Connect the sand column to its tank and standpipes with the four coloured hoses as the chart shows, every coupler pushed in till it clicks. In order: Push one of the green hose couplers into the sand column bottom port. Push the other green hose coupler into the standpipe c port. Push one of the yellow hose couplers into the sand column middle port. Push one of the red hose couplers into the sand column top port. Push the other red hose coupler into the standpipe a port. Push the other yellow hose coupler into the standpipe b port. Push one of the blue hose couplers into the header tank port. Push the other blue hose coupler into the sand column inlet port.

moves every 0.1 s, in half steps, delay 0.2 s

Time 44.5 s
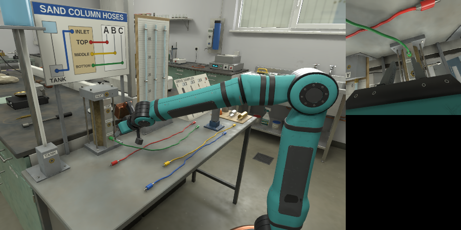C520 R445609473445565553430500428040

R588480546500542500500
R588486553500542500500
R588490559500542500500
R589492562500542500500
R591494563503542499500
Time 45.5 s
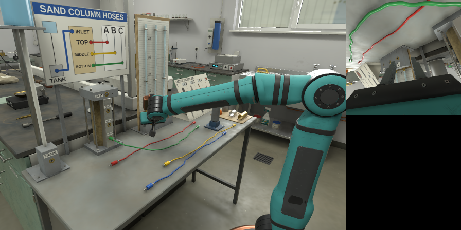C520 R477605493479565573404499472040

R595504578500542498500
R595504582500542498500
R597506583500542498500
R597506586502542498500
R596508586502540500500
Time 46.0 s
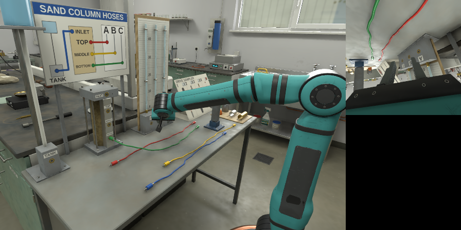C520 R496606509501565576400499502040

R594508586502540500500
R591508587500540500500
R590510588500538498500
R588512591500538498500
R590514591499536498500
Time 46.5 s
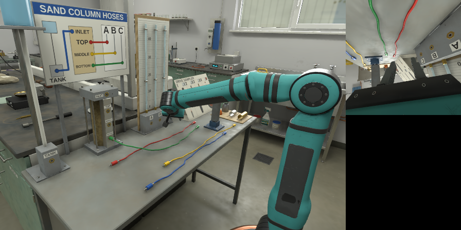C520 R511608523518565574403499525040

R589516591500536500500
R583518588502534499500
R575516581502530499500
R562514567502524499500
R548510551500518500500
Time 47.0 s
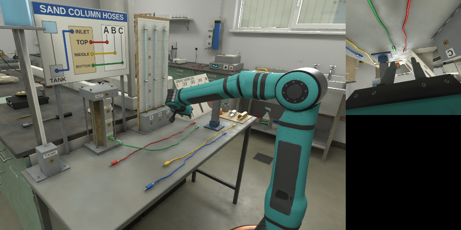C520 R527611540535565568411499546040

R531506533500512500500
R518502517
hold
hold
hold
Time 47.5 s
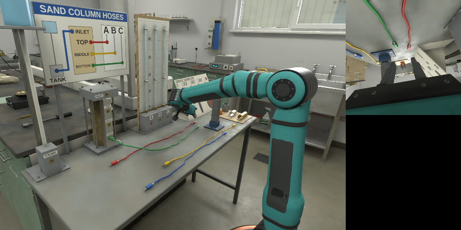C520 R535613549541565564416499555040

hold
hold
hold
R498498497
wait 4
R506504501
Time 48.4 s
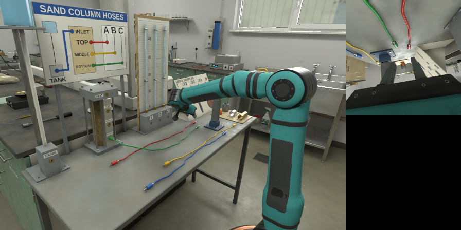C520 R535613549541565564416499555040

R511514505
R519528511
R526538514500498500500
R534548519
R539554520500496500500
R540556522500496500500
